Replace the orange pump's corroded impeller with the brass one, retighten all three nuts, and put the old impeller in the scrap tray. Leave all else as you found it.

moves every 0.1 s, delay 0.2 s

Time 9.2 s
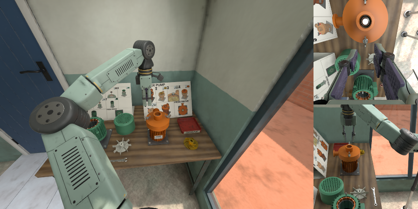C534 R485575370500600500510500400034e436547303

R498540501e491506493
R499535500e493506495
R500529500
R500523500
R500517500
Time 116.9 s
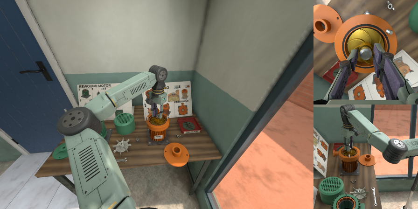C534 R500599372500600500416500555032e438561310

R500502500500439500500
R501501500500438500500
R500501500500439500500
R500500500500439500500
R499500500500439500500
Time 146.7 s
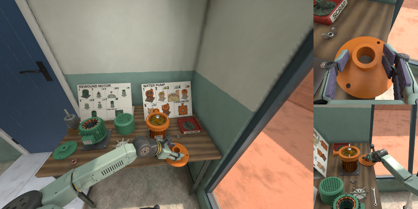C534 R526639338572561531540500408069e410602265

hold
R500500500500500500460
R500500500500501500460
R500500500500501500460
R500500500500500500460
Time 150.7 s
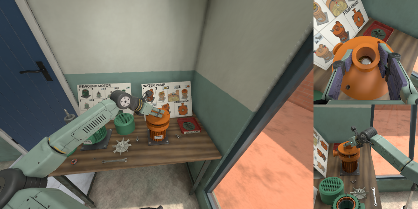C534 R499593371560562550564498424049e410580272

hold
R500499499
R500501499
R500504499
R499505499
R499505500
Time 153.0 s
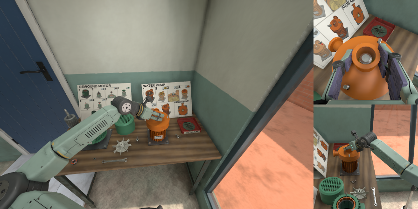C534 R499600372561562550564498423052e409584271

hold
hold
R500497499
R497486497
R491474494498499500500
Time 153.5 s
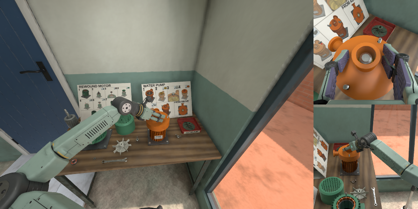C534 R499600372561562550564498423068e409584271

R477473492490494502500
R464481491481488504466
R454494490476483505500
R449506489473480506500
R451520490473478507500
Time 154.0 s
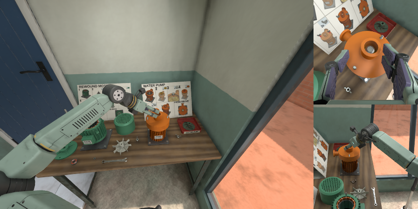C534 R488590368553573544573488433067e409573268

R459533492475477509500
R470546494476475511500
R482553496477474512500
R492555498479473514500e517482532
R497554498482474515500e516499539
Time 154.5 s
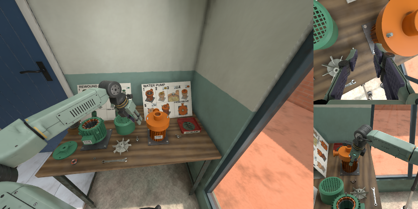C534 R467606363527594522595478478034e412557267

R499546499486477514500e514505536
R499535499490482511500
R499517499495491506500
R500506499498497502500
hold
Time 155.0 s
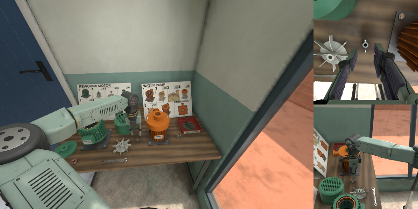C534 R466629363501600501598499520034e420554284

hold
hold
hold
R501500501
hold
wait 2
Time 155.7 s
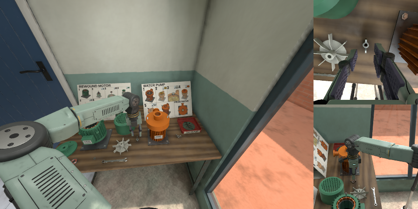C534 R466629363500600500598500521034e420554286

R500513500500501500500
R501525500
R501530500500501500500
R500526500
R500519500
R500513500
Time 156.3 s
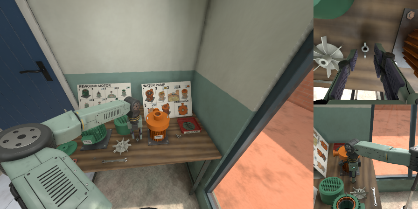C534 R466638363500600500598500520034e420558287

R500507500
hold
R500501500
R500501500500500500466
hold
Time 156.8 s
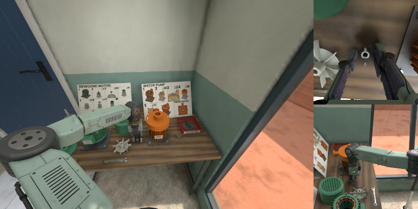C534 R466644363500600500598500520034e420561288

hold
hold
hold
hold
hold
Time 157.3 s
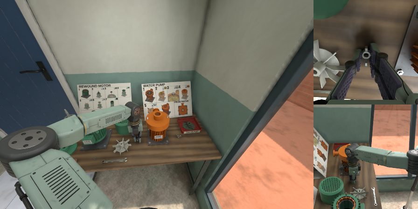C534 R466644363500600500598500520016e420561288

hold
R500498500
R500488500
R500477500
R500473499
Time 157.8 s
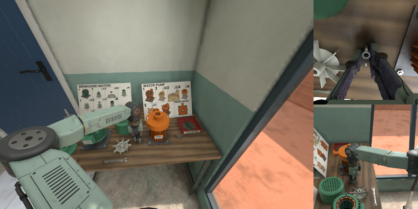C534 R466644363500600500598500520015e420561288

R500475500
R500486500
hold
hold
R500500500
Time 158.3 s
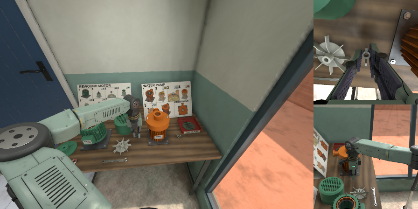C534 R466633363500600500598500520015e420555286

hold
hold
R499500500
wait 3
R500486500500499500500
R501471500500497500500e502490497
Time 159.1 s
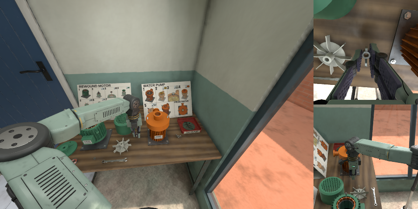C534 R466633363500600500598500520015e420555286

R500456500500496500500e500494496
R500450500500495500500e501495498
R502447501499494500500e502497501
R506448502499494500500e507491506
R514451506499495500500e513484511
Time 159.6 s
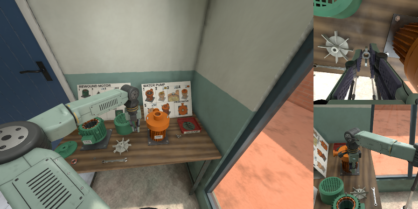C534 R466616363500600501597500525015e420552284

R524455511500495501500
R536470516500494501500
R541486517500494500500
R530506513500496500500
R514518506
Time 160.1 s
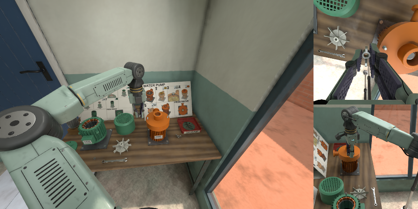C534 R476593367500600500594500535015e428545291

R504515501
R501506500
hold
hold
R500501500
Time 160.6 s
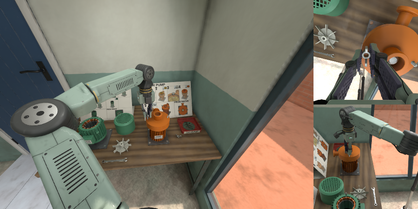C534 R484597370500600500592500538015e432545297

R500503500
R500506501
R499508501
R500508500
R500509500
R500510500
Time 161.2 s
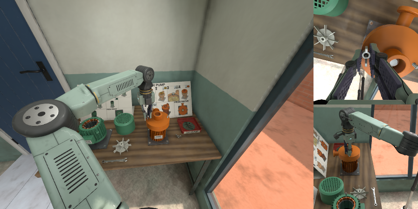C534 R484599371500600500592500538015e432546298

hold
hold
R499502500
R499495500
R500494500
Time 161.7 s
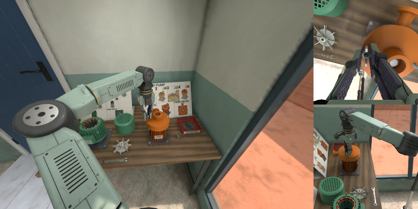C534 R484599371500600501592500538015e432546298

R500495499
hold
R500500500
hold
R500501500
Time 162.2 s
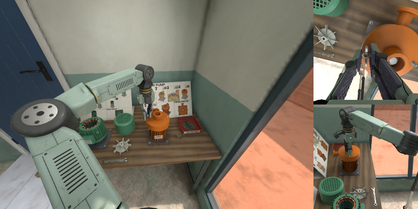C534 R484597371500600500592500538015e432545297

R500503500
R500506500
R500508500
R500508500
R500507501
R500504501
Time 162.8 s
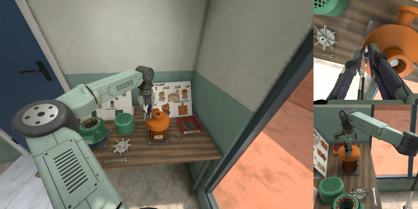C534 R484599371500600500592500538015e432546297

hold
hold
R500501501500512499500
R500501501500527499500
R500502501500541500500
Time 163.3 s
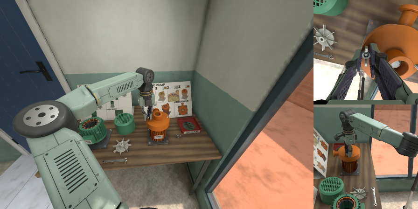C534 R484601371500600500593500537015e432547298

R500502501500549500500
R500502501500555500500
R500502501500555500500
R500502501500555500500
R500502501500555500500
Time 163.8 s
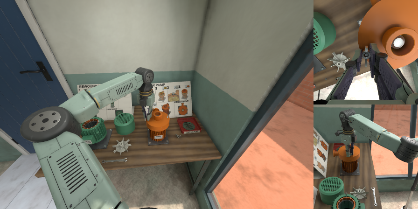C534 R484601371500600500590500457015e430553299

R500502501500555500500
R499501501500555500500e500505502
R499500501500555500500e500498499
R499499501500554500500
R499497501500547500500
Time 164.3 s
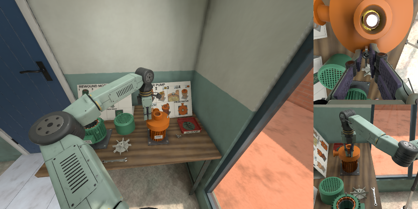C534 R484601371500600500514500401015e429558301

R499495501500535500500
R499495501500520500500
hold
R499495501501502501500
hold
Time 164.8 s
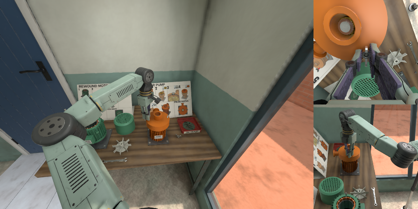C534 R484601370501600499453500412015e429560301

hold
R498495501501500500531
hold
hold
hold
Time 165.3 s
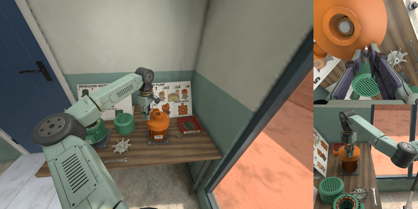C534 R484600371500600500453500412018e429560302

hold
hold
hold
hold
R501500497
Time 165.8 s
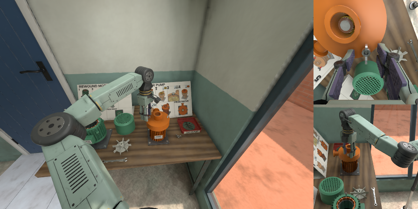C534 R484600371500600500453500412046e429559301

R506499485e497485490
R510499473e493481483
R502498470e489488480
R490499475
R478500487
R472500499
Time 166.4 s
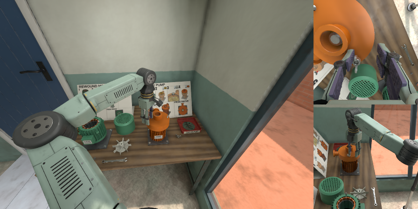C534 R486599362500600501453501412047e426554296

R476500514
R484501524
R500501526
R514501522
R525500511
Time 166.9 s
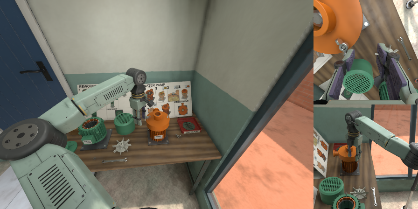C534 R476599364501600500452500412046e423556292

R529500497
R526500481
R512500474
R494500475
R482500481
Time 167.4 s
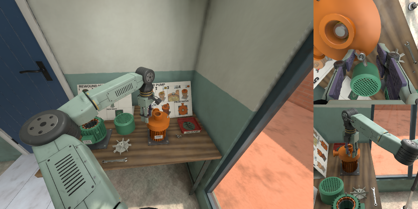C534 R486600366500600500453500412046e428555298

R474500494
R472500507
R481500520
R493501527
R510501524
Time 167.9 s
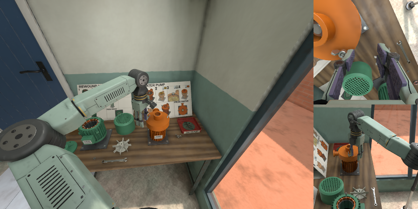C534 R478600360500600501452501412046e422556290

R522500516
R528500501
R529500487
R518499476
R502500473
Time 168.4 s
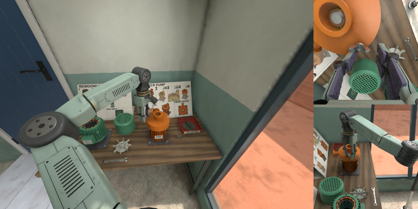C534 R482600369500600500453500412045e428556298

R485500479
R476500487
R473500503
R476501517
R488501525
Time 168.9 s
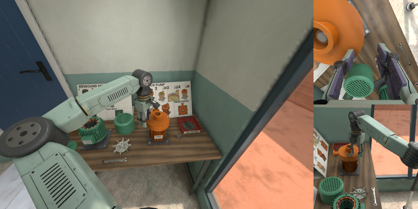C534 R481600359500600501453501412046e423556291

R504501526
R519500518
R527500507
R528500492
R523500479
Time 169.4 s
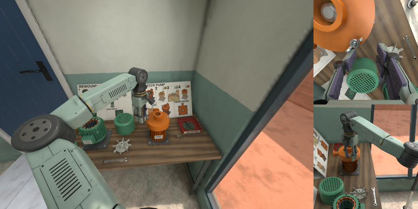C534 R478600368500600500453500412045e427557297

R507499474
R491500476
R479500486
R474499496
R481493502
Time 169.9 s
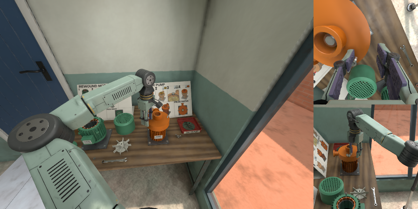C534 R485600360500600501453501412047e425555294

R492486504499498501488
R505483512500492501500
R513485521500485500500
R516492525500481500500
R515497524500482500500
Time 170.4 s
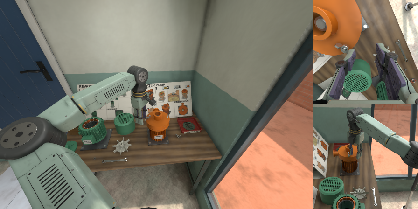C534 R479596361500600500457500410038e424554292

R510500515500489500500
hold
hold
R499500500501500500500
R500501501501499500500
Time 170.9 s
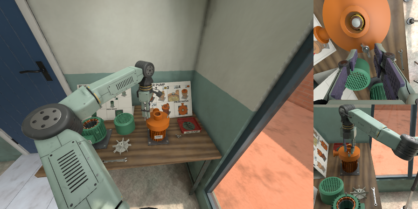C534 R485594370500600499479499402035e432551300

R499506501500493500500
R499513500500487500500
R499519500500490500500
R499520500500496500492
R500514500
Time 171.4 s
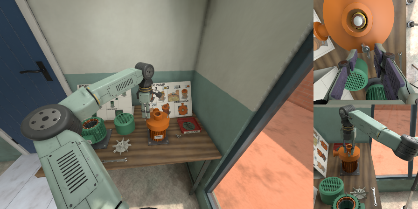C534 R484596371500600500489500401034e431551299

hold
R500500500
R500500500500503500474
R500500500500514500500
R500500500500529500500
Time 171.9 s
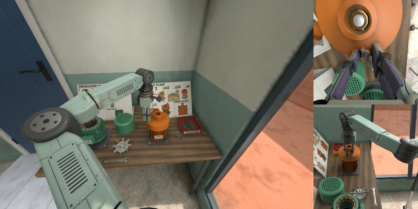C534 R484602371500600500492500400027e430554299

R500500501501545500500
R500500500500555500500
R500500500500560500500
R500500500500560500500e500502501
R500500500500561500500e501495499
